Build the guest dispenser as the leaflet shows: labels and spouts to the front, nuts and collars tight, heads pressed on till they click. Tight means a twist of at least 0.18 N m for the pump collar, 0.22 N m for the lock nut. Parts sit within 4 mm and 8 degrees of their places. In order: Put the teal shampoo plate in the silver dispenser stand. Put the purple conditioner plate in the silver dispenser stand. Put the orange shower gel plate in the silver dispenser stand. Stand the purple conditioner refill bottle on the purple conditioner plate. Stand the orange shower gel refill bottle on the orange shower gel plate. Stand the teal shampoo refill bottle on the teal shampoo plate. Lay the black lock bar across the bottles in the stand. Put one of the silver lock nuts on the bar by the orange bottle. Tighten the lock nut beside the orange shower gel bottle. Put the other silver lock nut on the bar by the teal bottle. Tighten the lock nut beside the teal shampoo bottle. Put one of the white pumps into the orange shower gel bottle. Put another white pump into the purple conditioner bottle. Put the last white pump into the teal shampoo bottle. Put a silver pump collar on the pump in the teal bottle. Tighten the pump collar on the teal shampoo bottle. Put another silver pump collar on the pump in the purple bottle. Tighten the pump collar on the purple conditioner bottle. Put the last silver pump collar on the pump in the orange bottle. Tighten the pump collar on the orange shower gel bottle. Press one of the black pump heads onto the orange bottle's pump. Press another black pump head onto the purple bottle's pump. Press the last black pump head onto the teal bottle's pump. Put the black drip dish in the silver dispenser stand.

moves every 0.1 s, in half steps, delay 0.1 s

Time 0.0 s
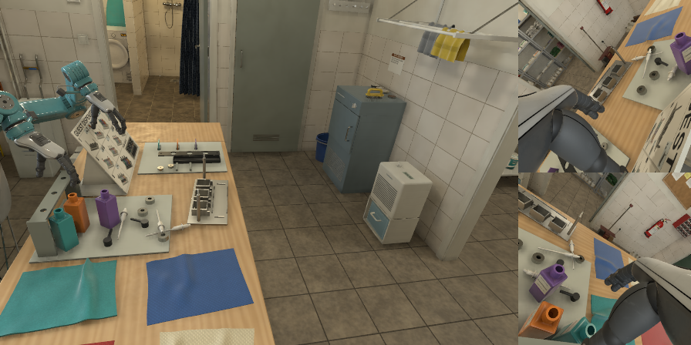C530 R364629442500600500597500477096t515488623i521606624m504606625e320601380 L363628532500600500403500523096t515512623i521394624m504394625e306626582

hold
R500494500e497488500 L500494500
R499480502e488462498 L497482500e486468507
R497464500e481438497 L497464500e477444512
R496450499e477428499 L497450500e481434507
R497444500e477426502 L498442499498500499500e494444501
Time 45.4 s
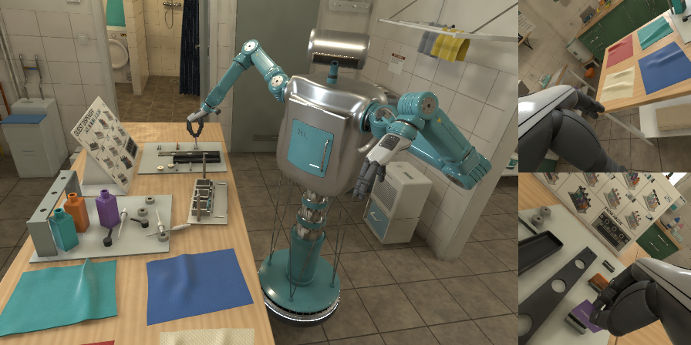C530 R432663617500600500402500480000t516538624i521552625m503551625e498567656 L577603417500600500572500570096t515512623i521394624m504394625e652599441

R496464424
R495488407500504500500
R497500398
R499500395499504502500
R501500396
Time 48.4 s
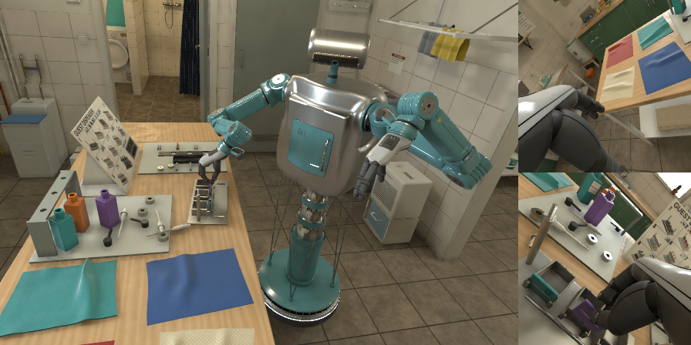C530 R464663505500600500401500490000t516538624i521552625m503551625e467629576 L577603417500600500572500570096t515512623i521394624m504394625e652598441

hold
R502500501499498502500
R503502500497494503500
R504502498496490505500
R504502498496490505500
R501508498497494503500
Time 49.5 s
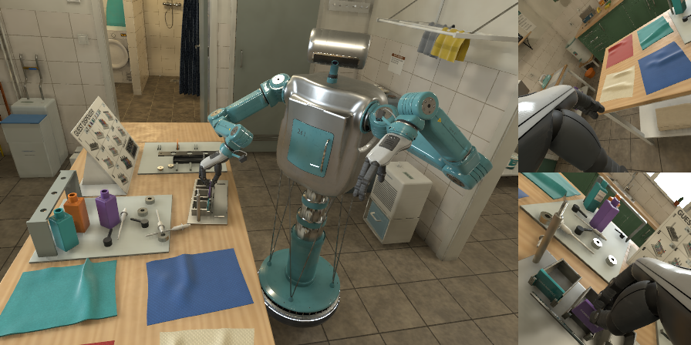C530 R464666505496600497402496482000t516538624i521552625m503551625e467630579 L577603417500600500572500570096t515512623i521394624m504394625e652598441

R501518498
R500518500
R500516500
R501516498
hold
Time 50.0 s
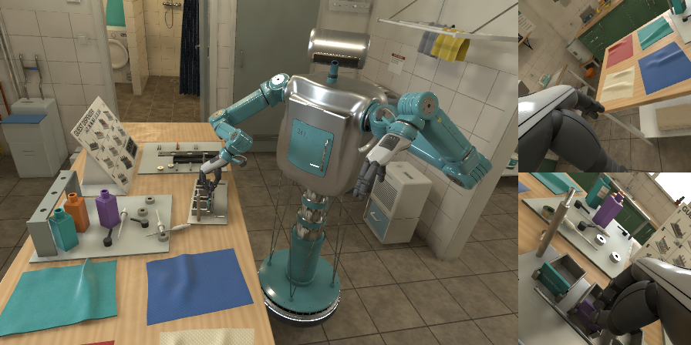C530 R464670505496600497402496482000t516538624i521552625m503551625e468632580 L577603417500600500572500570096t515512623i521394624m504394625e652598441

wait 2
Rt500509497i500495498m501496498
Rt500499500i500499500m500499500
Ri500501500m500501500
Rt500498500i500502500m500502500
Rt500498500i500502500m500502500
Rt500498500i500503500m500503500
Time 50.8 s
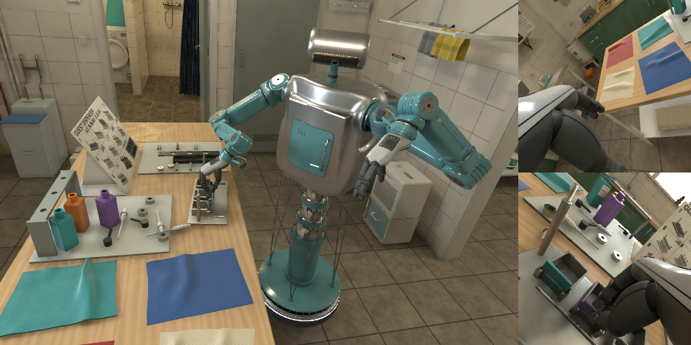C530 R465672504496600497402496482002t516536624i521554625m503552626e468632580 L577603417500600500572500570096t515512623i521394624m504394625e652598441

Rt500492500i500510500m500512500
Rt500489500i500513500m500514499
Rt500492500m500512500
hold
hold
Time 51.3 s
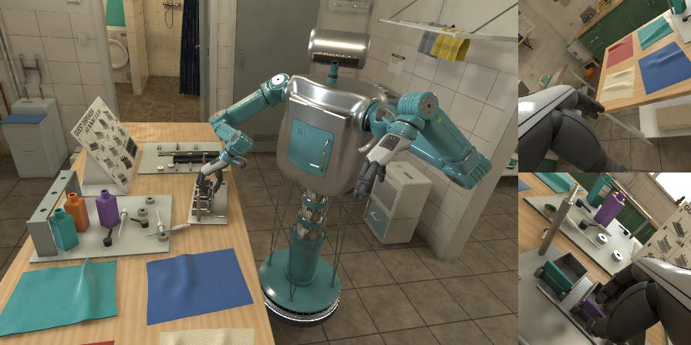C530 R465672504496600497402496482025t515526624i521566625m503566625e469632580 L577603417500600500572500570096t515512623i521394624m504394625e652598441

Rm501501500
hold
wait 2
R502490501
R502476501
R499450502e486478491
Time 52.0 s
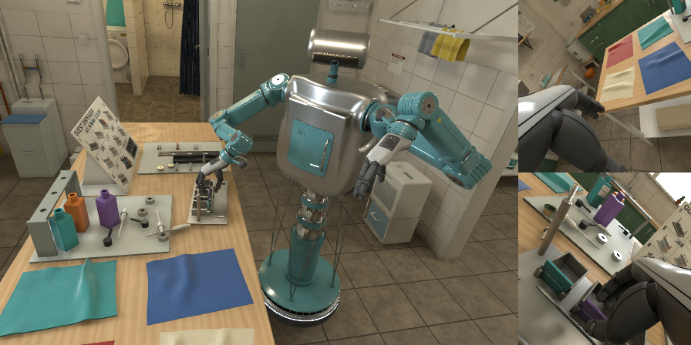C530 R465671505496600497402496482028t515525624i521568625m504568625e468632580 L577603417500600500572500570096t515512623i521394624m504394625e652598441

R491434505e482470493
R465446523501502498500e479468519
R439468545503504497500
R422484562503504497500
R415492567503504497500
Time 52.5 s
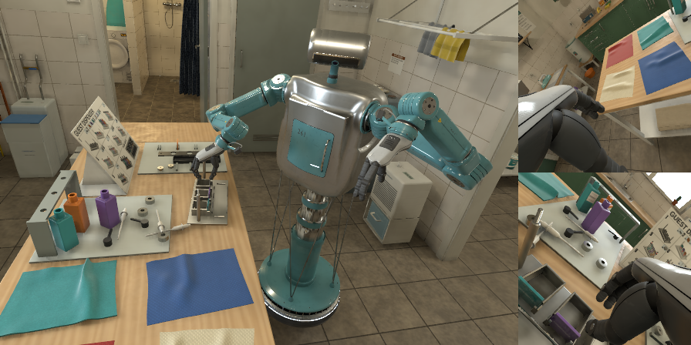C530 R458659509497600498401497484028t515525624i521568625m504568625e464626584 L577603417500600500572500570096t515512623i521394624m504394625e652598441

R415498567503504497500
R421498567503504497500
R427494572501504498500e495466574
R435494578501502498500
R450496588
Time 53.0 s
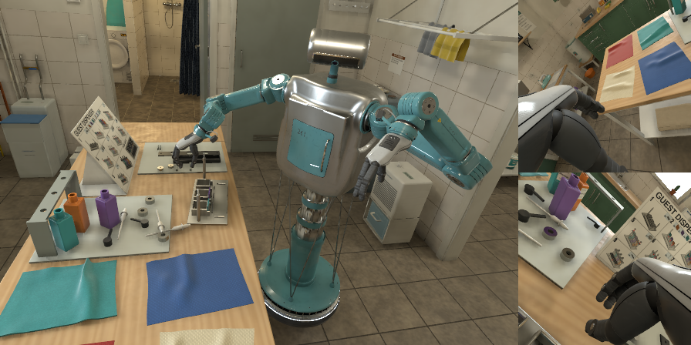C530 R437657527500600500401500487028t515525624i521568625m504568625e461619604 L577603417500600500572500570096t515512623i521394624m504394625e652598441

R462502599
R466504602500498500500
R469504602
R472502602500498500500
R475500602500496500500
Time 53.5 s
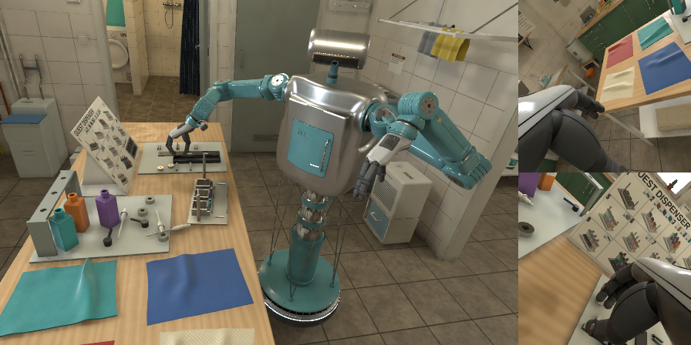C530 R426658553500600500401500486028t515525624i521568625m504568625e466607629 L577603417500600500572500570096t515512623i521394624m504394625e652598441

R476500603
R478502604500498500500
R475504604500498500500
R472504602500498500500
R469504602500498500500e538448526
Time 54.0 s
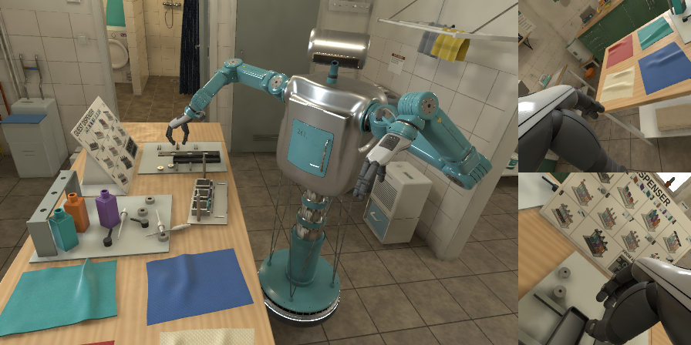C530 R419658580500600500401500483028t515525624i521568625m504568625e477587646 L577603417500600500572500570096t515512623i521394624m504394625e652598441

R472504602500496500500e535458521
R474504603
R475502599500498500500
R481518576
R486534548
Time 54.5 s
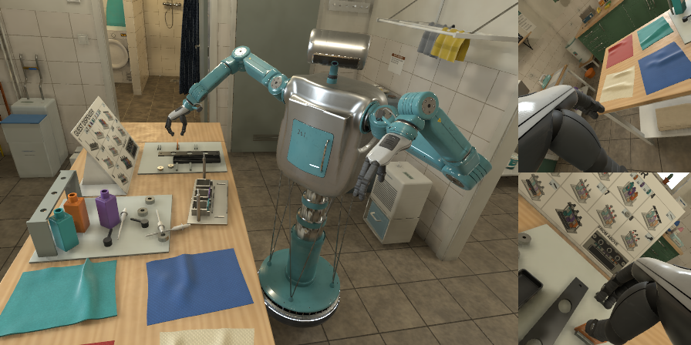C530 R412659607500600500402500481028t515525624i521568625m504568625e486575651 L577603417500600500572500570096t515512623i521394624m504394625e652599441

R494548523500498500500
R498554509
R500546503
R500532500
R501516498
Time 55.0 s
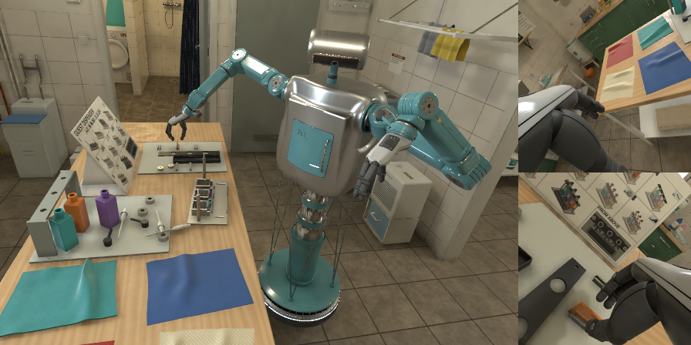C530 R410670614500600500402500480028t515525624i521568625m504568625e483579650 L577603417500600500572500570096t515512623i521394624m504394625e652599441

R500506500
hold
hold
Rt500503500i500497500m500497500
Rt500505500i500495500m500495500
Ri500495500m500495500
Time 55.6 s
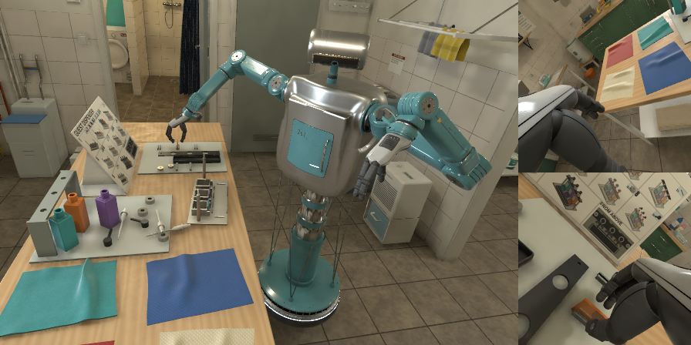C530 R410673614500600500402500480026t516526624i521567625m504567625e483580650 L577603417500600500572500570096t515512623i521394624m504394625e652599441

Rt500505500i500495500m500495500
Rt500504500i500495500m500495500
Rt499504500i500495500m500495500
Rt499504500i500495500m500495500
Rt500504500i500494500m500495500
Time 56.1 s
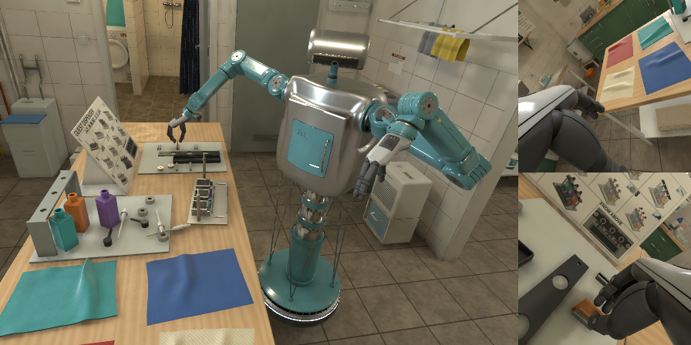C530 R410673614500600500402500480011t515533624i521559626m504559626e483580650 L577603417500600500572500570096t515512623i521394624m504394625e652599441

Rt500504500i500494500m500495500
Rt500505500i500494500m500494500
Rt500505500i500495500m500495500
Rt500503499i500497499m500499499
Rt501510496i499493497m500498498
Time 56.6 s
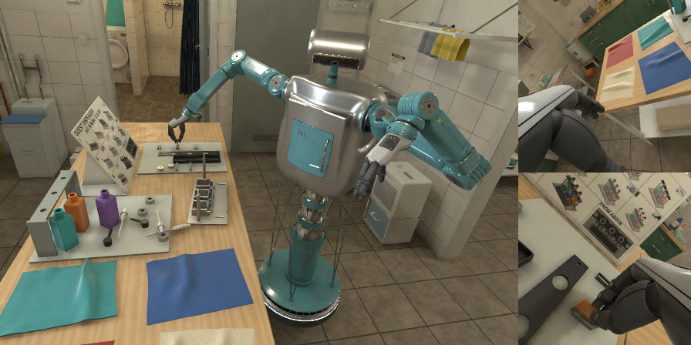C530 R410672614500600500402500480001t515537625i522553626m504553626e483580650 L577603417500600500572500570096t515512623i521394624m504394625e652599441

Rt502517493i499489494m500496496
Rt502520492i499490495m500495497
Rt502521493i499488495m500494498
Rt502519493i498487495
hold
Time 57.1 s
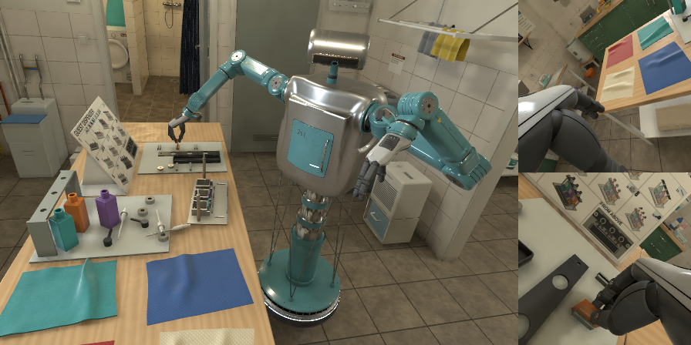C530 R410673614500600500402500480000t515539624i522552626m504553625e483580650 L577603417500600500572500570096t515512623i521394624m504394625e652599441

Ri497486494
hold
R500494500
R501482498
R504462498
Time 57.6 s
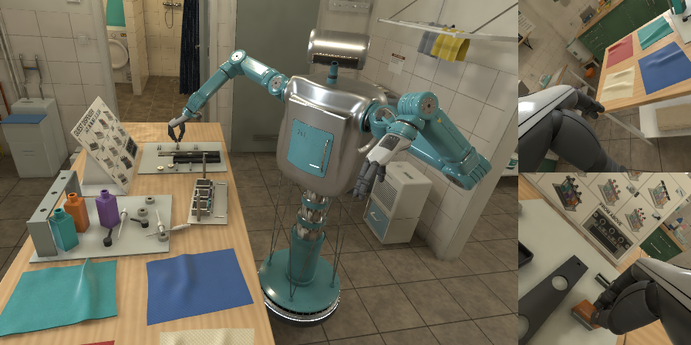C530 R410672614500600500402500480000t515539624i520552626m504553625e483580650 L577603417500600500572500570096t515512623i521394624m504394625e652599441

R507440498
R510430485
R512434461500502500500
R513452435
R517478415500504500500
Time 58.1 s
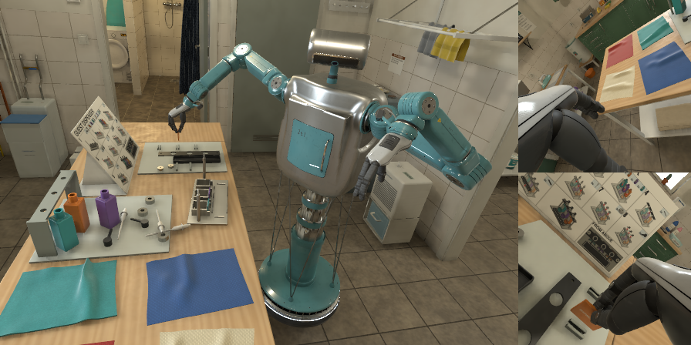C530 R412656608500600500402500481000t515539624i520552626m504553625e487572651 L577603417500600500572500570096t515512623i521394624m504394625e652599441

R521496403
R522502399500504500500
R524502397
R524500397500504500500
R524500397
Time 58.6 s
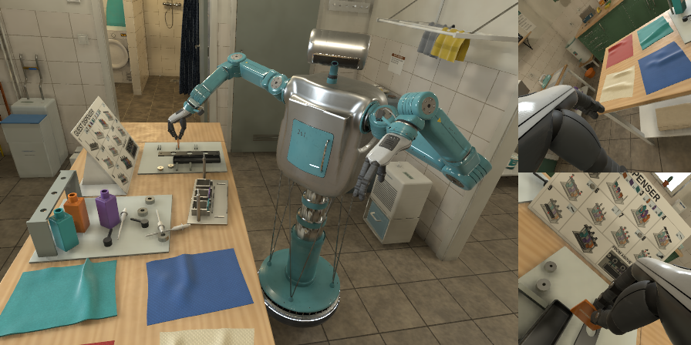C530 R418655582500600500401500484000t515539624i520552626m504553625e480583648 L577603417500600500572500570096t515512623i521394624m504394625e652599441

R524500397500504500500
R527500400
R526502404500502500500e460574430
R523504404500504500500e463566420
R522504399
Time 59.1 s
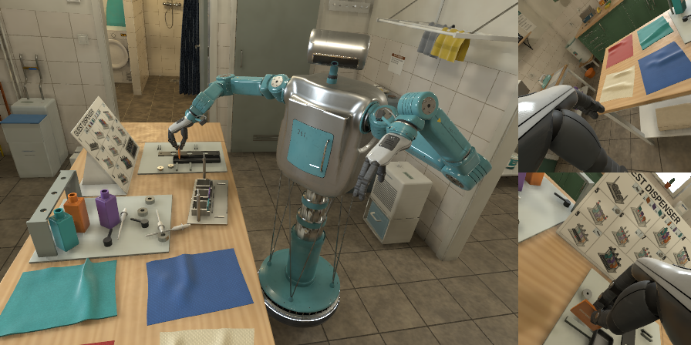C530 R425655556500600500401500487000t515539624i520552626m504552625e468604633 L577603417500600500572500570096t515512623i521394624m504394625e652599441

R528506398500502500500
R535506402500502500500
R546504408500502500500
R557504417
R572506433
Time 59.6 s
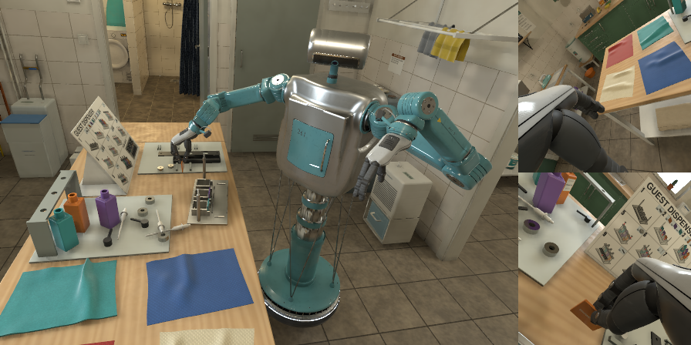C530 R434656530500600500401500489000t515539624i520552626m504552625e462619608 L577603417500600500572500570096t515512623i521394624m504394625e652599441

R587510453
R593508476e506522461
R592506499500502500500e508518478
R575508510
R556516511
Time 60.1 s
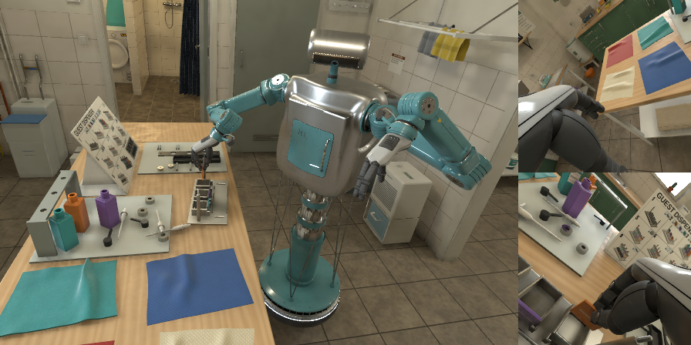C530 R457658523500600500400500490000t515539624i520552626m504552625e463626595 L577603417500600500572500570096t515512623i521394624m504394625e652599441

R533524507
R516526503t501518493
R506520502
hold
hold
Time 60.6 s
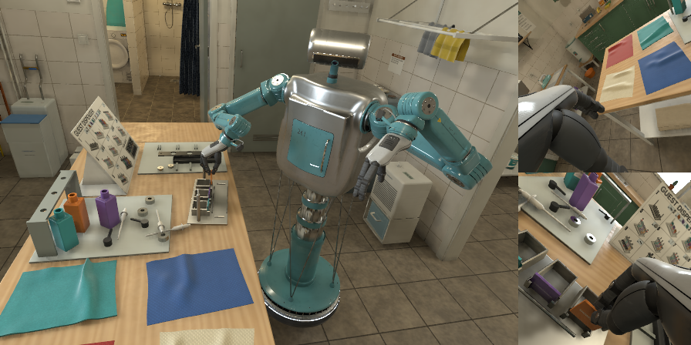C530 R463663524500600500400500490000t514539624i520552626m504553626e465630595 L577603417500600500572500570096t515512623i521394624m504394625e652598441

hold
R500500500500502503500
R502500501501502506500
R503502500502504507500e491484489
R502506501504504508500e483470489
R499510502e488478493
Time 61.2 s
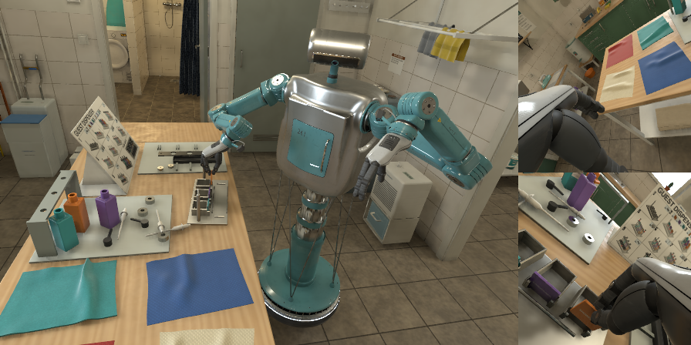C530 R464663524497600501400497492000t514539624i520552626m504553626e465629594 L577603417500600500572500570096t515512623i521394624m504394625e652598441

R500510500
R500506500500502500500
hold
hold
hold
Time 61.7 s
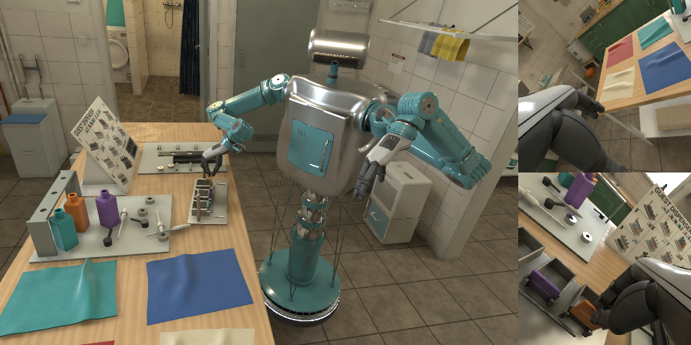C530 R463665525494600502400494494000t514539624i520552626m504553626e464626593 L577603417500600500572500570096t515512623i521394624m504394625e652599441

R497504500
R496508499
R496514499
R500518500
R502518501
R502518501
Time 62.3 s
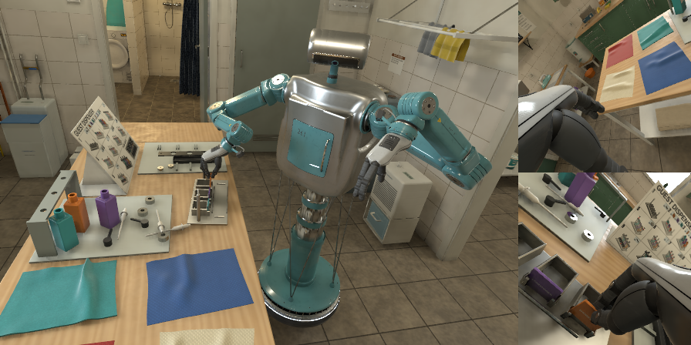C530 R463668524494600502400494494000t514539624i520552626m504553626e464627593 L577603417500600500572500570096t515512623i521394624m504394625e652599441

R500518500
R500516500
hold
R500502500
hold
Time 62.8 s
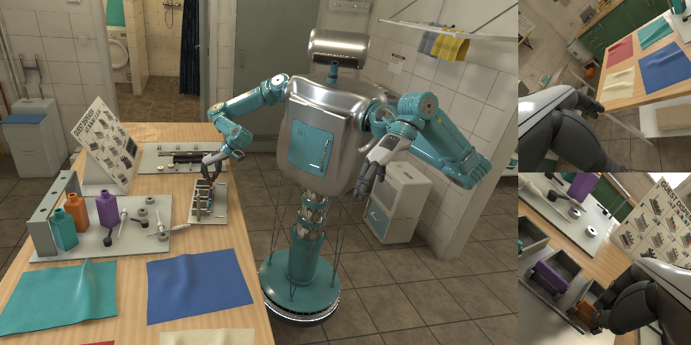C530 R463672525494600502400494494000t514539624i520552626m504553626e465629594 L577603417500600500572500570096t515512623i521394624m504394625e652599441

hold
Rt501509497i500493497m500497498
Rt499500500i500499500m500499500
Rt500499500i500501500m500501500
Rt500499500i500501500m500502500
Rt500498499i500504500m500503499
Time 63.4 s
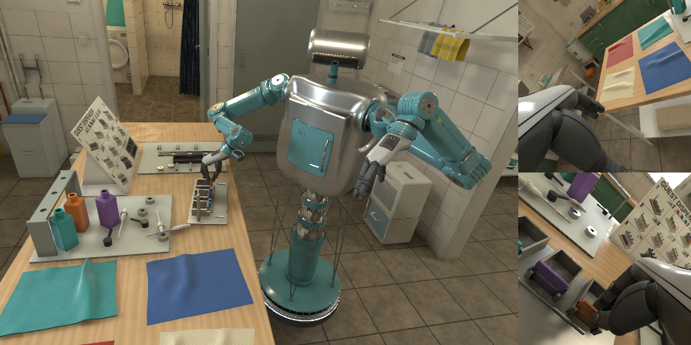C530 R463672525494600502400494494002t514536625i519553626m504554626e465629594 L577603417500600500572500570096t515512623i521394624m504394625e652599441

Ri500505500m500503500
Rt501493500i500513500m500509500
Rt501486500i501519497m500513500
Rt501489500i501515499
Rt501495500i501508499
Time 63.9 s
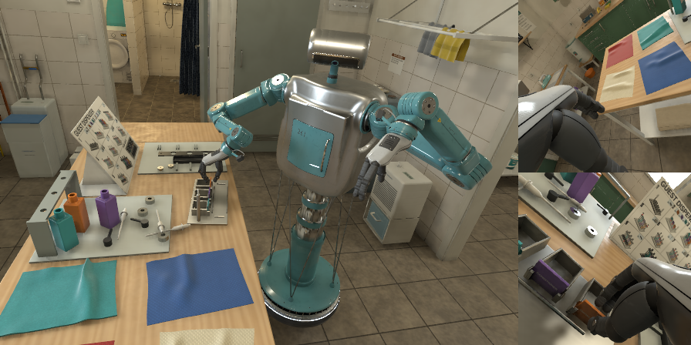C530 R463672525494600502400494494023t515527624i520564625m504565625e465629594 L577603417500600500572500570096t515512623i521394624m504394625e652599441

Rt500501500i501501501
hold
Rt500501500
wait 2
R502488501498498499500
R500474503
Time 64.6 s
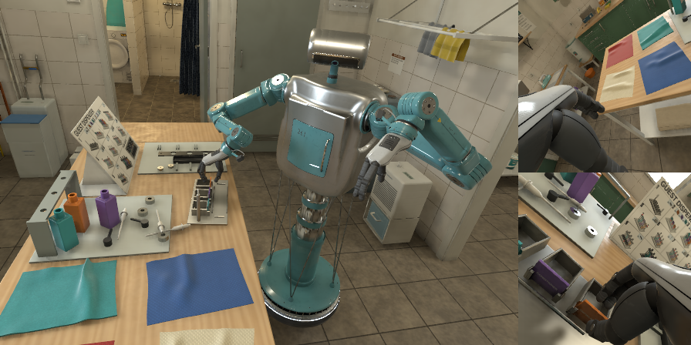C530 R463672525494600502400495494028t515525624i521568626m504569625e465629594 L577603417500600500572500570096t515512623i521394624m504394625e652599441

R497452503498496496500
R495434503498494493500
R485422506499488492500e480456515
R472420508499482494500e479446525
R451428511500474497500
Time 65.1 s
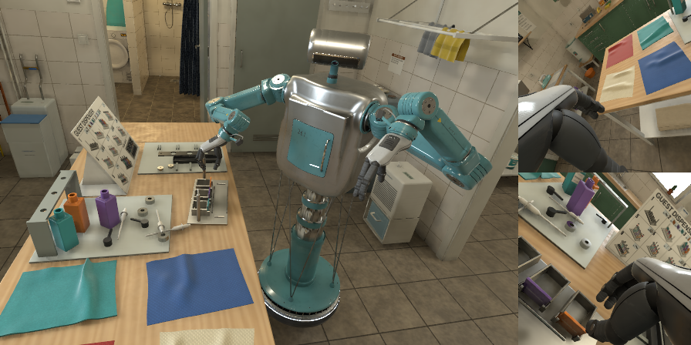C530 R461656526499600500401499487028t515525624i521568626m504569625e462623596 L577603417500600500572500570096t515512623i521394624m504394625e652599441

R435438519501468498500
R427448528500464500500
R431456536500462500500t500499500i500501500m500501500
R446468546500462500500
R462478554500464500500t500498500i500502500m500502500
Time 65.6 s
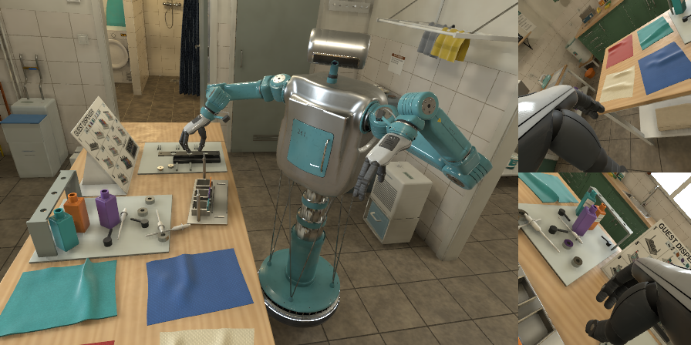C530 R444642532500600501410500457029t515525624i521569626m504569625e460609613 L577603417500600500572500570096t515512623i521394624m504394625e652598441

R473488563498464499500
R481492570498462499500t500497500i500503500m500502500
R484494572500462500500
R487496572500464500500i500502500m500502500
R487500572500464500500t500498500i500502500m500502500
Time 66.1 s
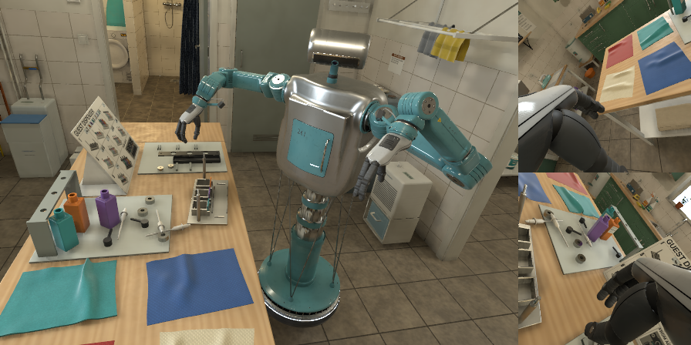C530 R438639550500600501429501429035t515522624i521572626m504572625e469596637 L577603417500600500572500570096t515512623i521394624m504394625e652598441

R487500572500462500500t500498500i500502500m500503500
R484500572500462500500t501497500i500502500
R482500574500464500500i500502500
R482498574500464500500t500497500i500502500m500502500
R484494572500462500500i500502500e526492519
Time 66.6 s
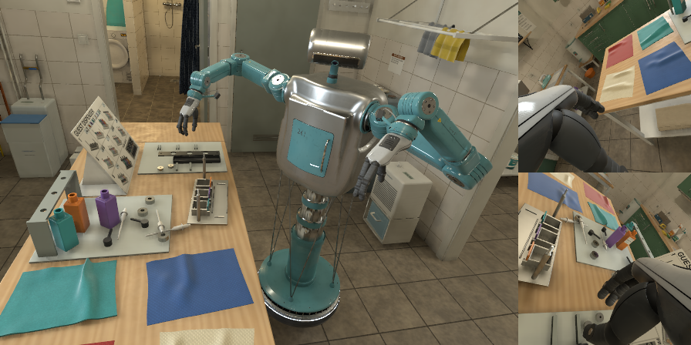C530 R434639569500600500456500410041t515519624i521575626m504575625e482582650 L577603417500600500572500570096t515512623i521394624m504394625e652598441

R482494571500462500500t500497500i500502500m500503500
R481496570500462500500i500502500
R483498570501462498500t500498500i500503500m500503500
R486500567501462498500t500498500
R489502563500464500500t500498500i500502500m500502500
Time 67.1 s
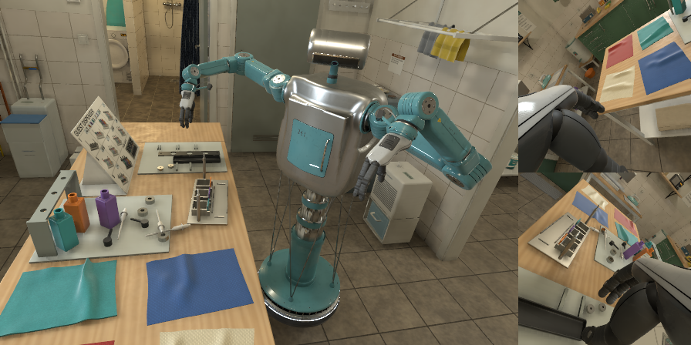C530 R429637588500600500489500401047t515516624i521578626m504578625e486582653 L577603417500600500572500570096t515512623i521394624m504394625e652599441

R492502559500470500500t500498500i500502500
R494500545500478500500
R496500530503484500500
R498500514503492500500
hold
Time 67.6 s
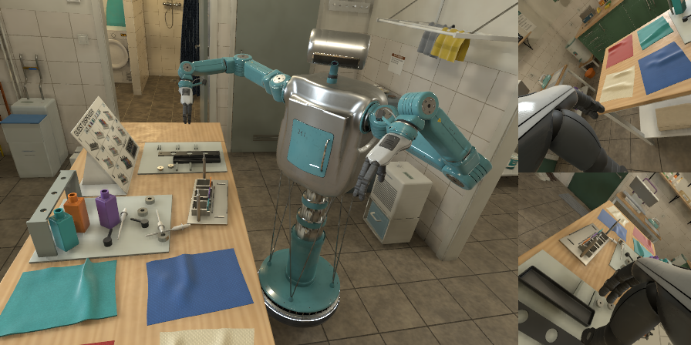C530 R428638600500600500511500401051t515514624i521580626m504580625e485583653 L577603417500600500572500570096t515512623i521394624m504394625e652599441

R500500500500500500500
hold
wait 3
B500501496
B500504490
B501508483
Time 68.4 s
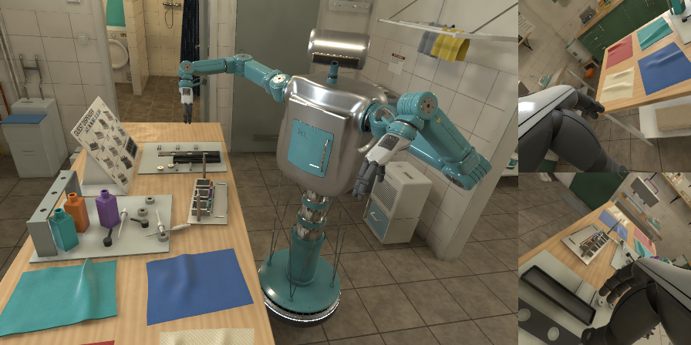C530 R428638601500600500510500401051t515514624i521580626m504580625e486584653 L576603417500600500572500569096t515512623i521394624m504394625e651599440

B501512477
B501515470
B502517463
R500500500 B502520457
B503523451
